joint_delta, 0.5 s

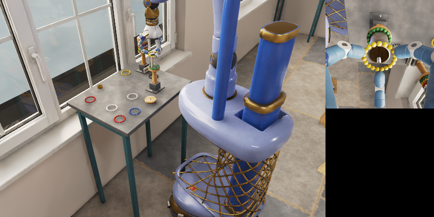R joints 32 6 56 117 -6 60 37, 392 125 1008, 0 0 -100, 98 -18 0, 49, tips 0 -33 135, 28 16 135, -28 16 135. Torso joints 499. Base. Camera -609 891 1609, 62 -51 -60, -64 -76 -2

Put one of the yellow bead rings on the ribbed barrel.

R489515497515484477517485t500504498i498498499m503497499 B500500500
